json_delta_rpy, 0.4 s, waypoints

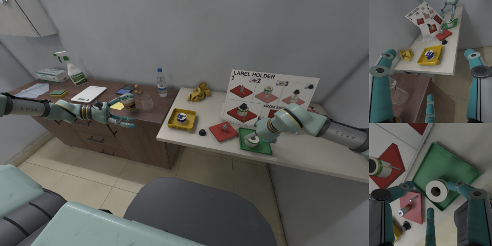R 557 -224 79, 46 3 -89, -88 -5 -46, 77, tips 0 -46 146, 40 23 146, -40 23 146. L 463 371 161, 50 -81 -30, -85 -53 1, 142, tips 0 82 147, 71 -41 147, -71 -41 147. Base. Camera 103 21 548, 67 17 -72, 25 -97 0

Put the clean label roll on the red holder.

{"right": {"position": {"x": 2.0, "y": 0.9, "z": -46.2}, "thumb": {"thumb_x": 0.0, "thumb_y": -0.2, "thumb_z": 0.0}, "index": {"index_x": -0.1, "index_y": -0.3, "index_z": 0.0}, "middle": {"middle_x": -0.4, "middle_y": 0.7, "middle_z": 0.0}}, "left": {"position": {"x": 0.0, "y": -0.1, "z": 0.0}, "rotation": {"roll": 0.1, "pitch": 0.0, "yaw": 0.0}}}
